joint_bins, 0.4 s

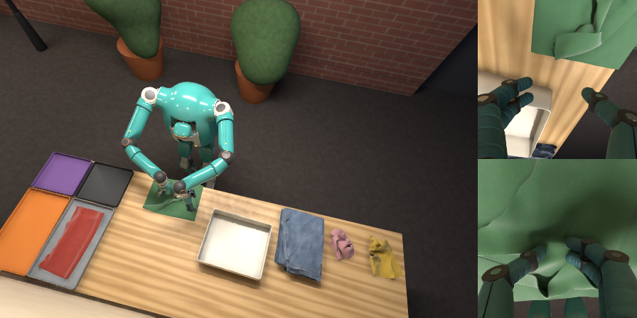R joints 73 26 -68 77 -110 85 -26, 480 -27 817, 1 1 -100, 0 -100 -1, 25, tips 0 -23 145, 12 19 145, -12 19 145. L joints 89 41 -73 69 -96 98 -122, 550 191 956, -4 21 -98, -98 -22 -1, 65, tips 0 42 146, 12 -41 147, -12 -41 146. Torso joints 486. Base. Camera 1027 499 2483, -48 -6 -87, -23 97 5

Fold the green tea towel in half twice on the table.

128 128 128 128 128 128 128 52 128 128 128 128 128 128 128 129 128 127 128 126 129 126 127 122 132 128 128 128 128 128 128 128 128 128 128 128 128 128
